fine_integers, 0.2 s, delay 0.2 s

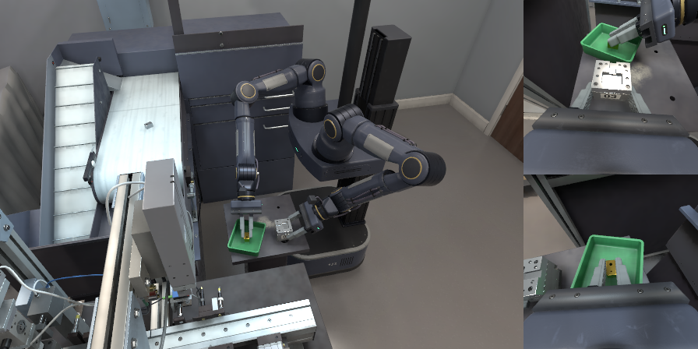R 443 366 687, 14 79 -60, 98 -18 0, 17. L 290 373 687, 83 -3 -56, -4 -100 0, 60. Camera 527 1110 1660, -14 -73 -67, -98 20 -1
44345,36569,68745,-18325,-15354,-9152,1683,29047,37311,68689,27563,-533,14669,5992

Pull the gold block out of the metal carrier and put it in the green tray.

44314,36567,68345,-18303,-15352,-9154,22,29089,37312,68504,27564,-532,14642,4985
